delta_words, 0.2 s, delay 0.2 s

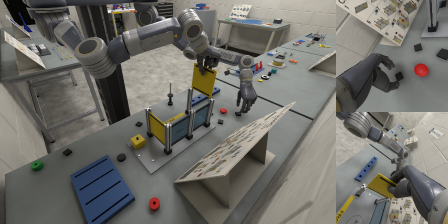R 157 285 635, 6 100 7, 77 -9 63, 0, tips 15 40 124, 23 53 126, 5 54 125, -10 43 56, -22 42 51. L 401 517 684, 0 100 0, -5 0 100, 45, tips 15 -17 124, 23 -77 126, 7 -77 125, -10 -40 66, -21 -39 60. Base. Camera 568, 0 63 78, 100 0 0

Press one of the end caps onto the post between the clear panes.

R down 10 tipaway 0t502516494i498491497m500493496r500500500l500500500 L right 0 tipaway 0 open 1t500501500i500500500m500500500r500500499l500500500 B500500500
